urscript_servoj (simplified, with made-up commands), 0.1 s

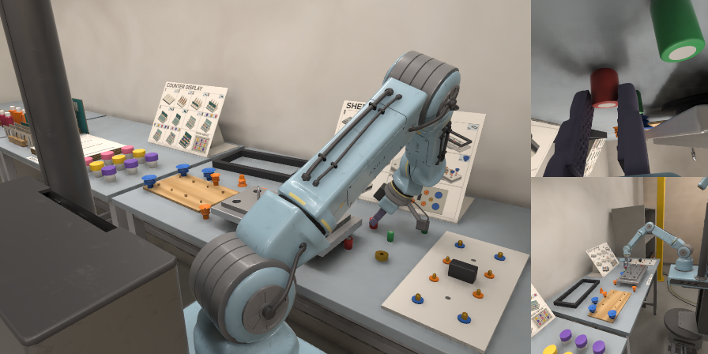R joints 17 53 24 90 3 54 -127, 617 80 880, -8 52 -85, -99 -16 0, 21. Torso joints 530. Base. Camera -245 -325 1370, 69 62 -37, 66 -75 -4
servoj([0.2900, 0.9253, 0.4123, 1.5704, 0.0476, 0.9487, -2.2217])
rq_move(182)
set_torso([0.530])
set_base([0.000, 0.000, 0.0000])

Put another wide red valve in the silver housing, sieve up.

servoj([0.3028, 0.8484, 0.4108, 1.6216, 0.0818, 0.9513, -2.1953])
rq_move(198)
set_base([0.000, 0.000, -0.0001])
